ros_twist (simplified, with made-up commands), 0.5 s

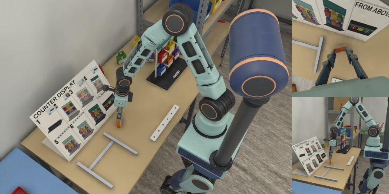R 453 104 909, 12 7 -99, 52 -85 0, 39. Base. Camera -75 672 2018, 34 -52 -79, -84 -55 0

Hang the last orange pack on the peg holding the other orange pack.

twist: {linear: {x: -0.062, y: -0.179, z: 0.046}, angular: {x: -0.04, y: 0.10, z: -0.30}}
gripper: {position: 0.031}
cmd_vel: {linear: {x: 0.000, y: 0.000}, angular: {z: 0.000}}
